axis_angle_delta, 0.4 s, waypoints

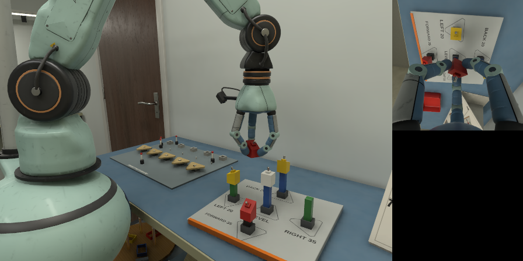R 332 -259 163, -2 3 -100, 94 -34 -3, 23, tips 0 -20 146, 17 8 147, -17 8 147. Base. Camera -153 -591 348, 66 72 -23, 73 -68 -4

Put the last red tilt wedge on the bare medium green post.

position: 0.7 -10.3 -0.3; rotation: 0.02 0.00 1.00 20.5; gripper: 0.9; thumb: 0.0 0.2 0.0; index: -1.8 -0.4 -0.8; middle: 1.8 -0.3 -0.8
